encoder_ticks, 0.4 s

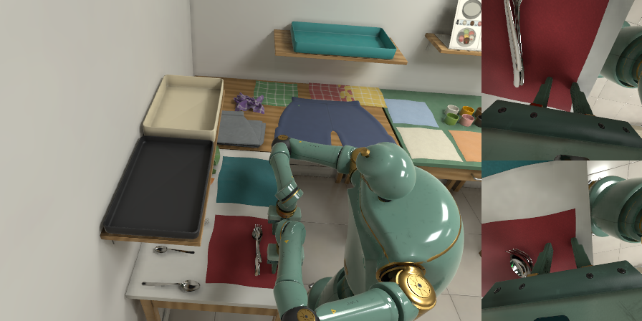R joints 97 29 -81 127 -138 122 144, 411 -82 13, 0 0 -100, -100 0 0, 36. L joints 118 27 -102 125 121 -94 35, 416 73 13, 0 0 -100, -100 -1 0, 36. Torso joints 156. Base. Camera 578 648 1028, 0 -74 -68, -100 -5 5
3154,2382,1126,3489,483,3434,3685,36,3389,2357,889,3468,3428,975,2448,36,156,0,0,2048

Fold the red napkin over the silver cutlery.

3156,2383,1126,3476,486,3431,3674,26,3384,2357,889,3452,3428,973,2434,26,155,0,0,2048
